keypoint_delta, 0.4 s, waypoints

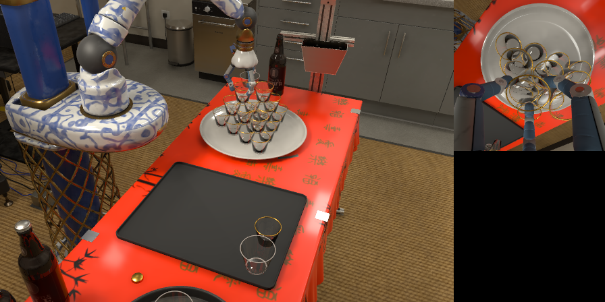R 67 684 1343, 0 100 -1, 100 0 -6, 59, tips 0 -40 146, 31 18 146, -32 18 146. Base. Camera 865, 1 58 81, 100 -1 0

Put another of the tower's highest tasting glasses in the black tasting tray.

R505470471515501498485501500t500509498i489494497m511494497 B500500500
